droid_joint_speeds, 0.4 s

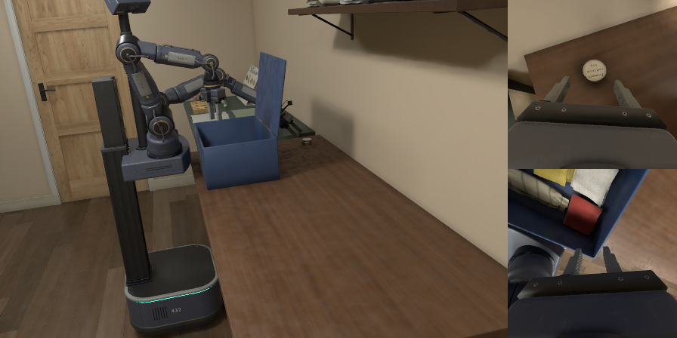R joints 0 -13 -4 117 -22 75 -29, 289 -307 302, 0 0 -100, 50 -87 0, 40. L joints 4 72 5 52 6 20 -46, 777 124 63, 60 -34 -72, -49 -87 0, 84. Torso joints 545. Base. Camera 70 -2145 711, 18 93 -33, 97 -22 -8

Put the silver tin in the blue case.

[0.00, 0.00, 0.00, 0.00, 0.00, 0.00, 0.00, 0.64, -0.02, 0.12, 0.00, -0.17, 0.00, 0.04, 0.01, 0.24, 0.000, 0.000, 0.000, 0.000]
